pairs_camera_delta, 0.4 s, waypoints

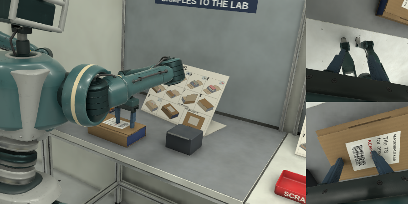R -123 92 1468, -5 94 34, -83 -23 50, 69. L -417 10 1410, 15 97 21, 82 -1 -57, 55. Base. Camera 665, 6 -94 -34

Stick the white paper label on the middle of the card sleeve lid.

R: position x=-5 y=-15 z=-1 rotation rx=-0.2 ry=+0.1 rz=-0.1 grip=-1 | L: position x=+0 y=-1 z=+0 | base forward=+0 left=+0 turn_left=+0.0
